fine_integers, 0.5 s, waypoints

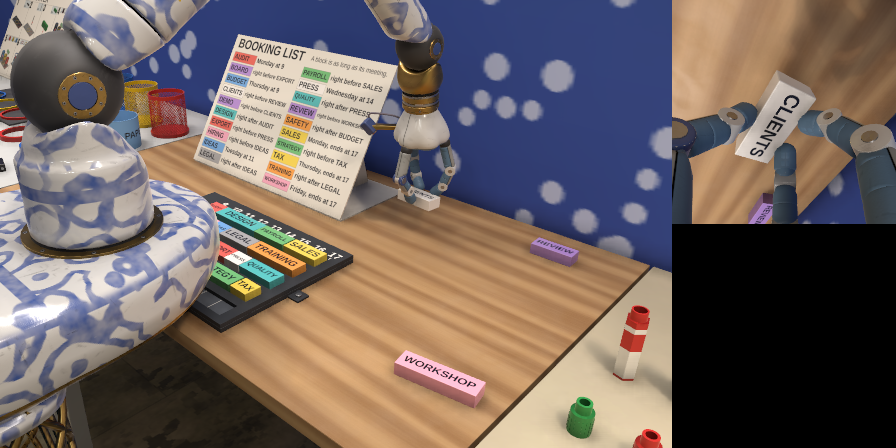R 613 -83 84, 14 -1 -99, 99 -5 14, 31, tips 0 -31 147, 16 11 148, -17 11 148. Base. Camera -236 -669 514, 66 61 -44, 69 -73 1
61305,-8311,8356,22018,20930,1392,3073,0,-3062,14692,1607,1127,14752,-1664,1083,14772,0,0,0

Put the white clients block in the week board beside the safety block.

51090,-5326,8267,21911,21320,1263,1602,0,-2126,14426,1523,528,14649,-1568,473,14645,2,-2,0
